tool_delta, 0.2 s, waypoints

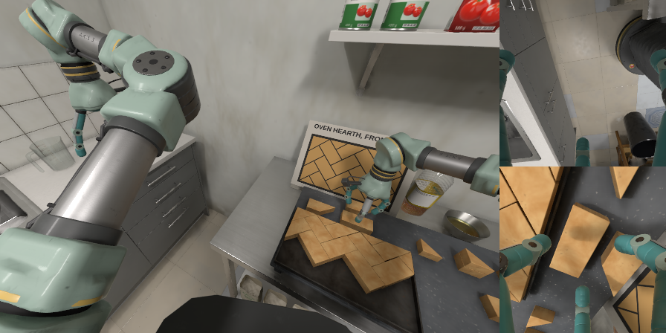R 381 503 385, -3 100 -7, 57 7 82, 75, tips 0 -46 147, 39 23 147, -39 23 146. L -364 247 429, 0 100 0, 99 0 -14, 142, tips 0 82 147, 71 -41 147, -71 -41 147. Base. Camera 626, 0 63 78, 100 0 0

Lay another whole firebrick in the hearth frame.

R501502511499500489501t500500500i500500500m500500500 L500500500 B500500500
